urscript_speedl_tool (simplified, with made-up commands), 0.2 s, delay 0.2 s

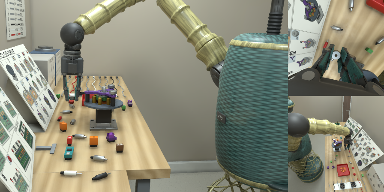R -266 279 1121, -1 100 0, 97 1 26, 22. Camera 375, 1 23 97, 100 -5 0

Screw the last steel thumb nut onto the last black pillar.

speedl(in_tool([-0.132, 0.059, -0.165, 0.00, 0.01, -1.07]), a=5)
rq_move(211)
